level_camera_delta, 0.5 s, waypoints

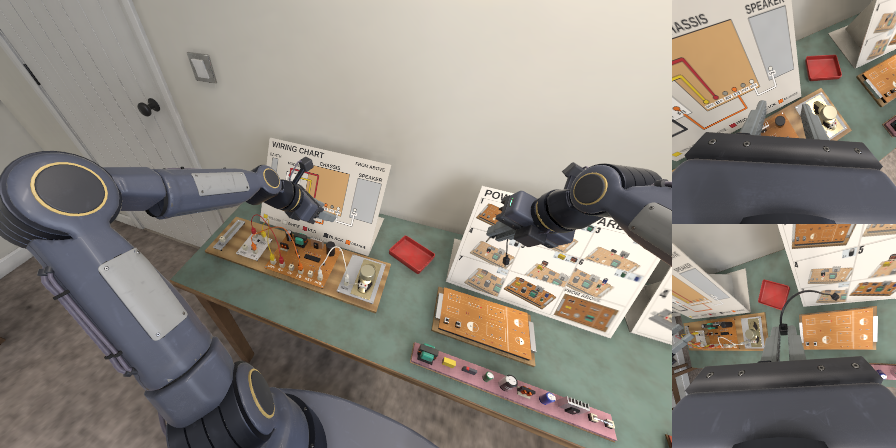R 337 429 387, -14 88 46, 87 33 -36, 11. L -29 517 547, 58 71 40, 56 0 -83, 50. Base. Camera 735, 0 72 69, 100 0 0

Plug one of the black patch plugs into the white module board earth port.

R328497582511451464489 L500500500500500500500
